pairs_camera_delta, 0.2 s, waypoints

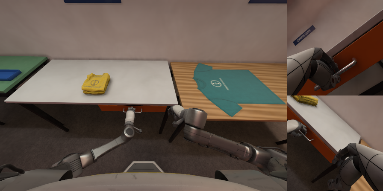R 192 150 655, 0 64 77, -21 -75 63, 48, tips 13 19 134, 25 83 136, 7 83 135, -12 83 132. L -91 148 866, 0 -4 100, 0 100 4, 5, tips 17 -40 132, 24 -61 134, 6 -62 133, -11 -63 131. Base. Head 0 50. Camera 1501, 0 -64 -77

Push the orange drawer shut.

R: position x=+0 y=+0 z=+0 grip=+1 thumb thumb_x=+0 thumb_y=+0 thumb_z=+0 index index_x=+0 index_y=+0 index_z=+0 middle middle_x=+0 middle_y=+0 middle_z=+0 ring ring_x=+0 ring_y=+0 ring_z=+0 | L: position x=-1 y=-3 z=+1 rotation rx=+0.0 ry=+0.0 rz=-0.1 grip=-5 thumb thumb_x=+4 thumb_y=-35 thumb_z=-18 index index_x=-2 index_y=+17 index_z=-8 middle middle_x=+0 middle_y=+7 middle_z=-3 ring ring_x=+0 ring_y=+5 ring_z=-2 | base forward=+0 left=+0 turn_left=+0.0
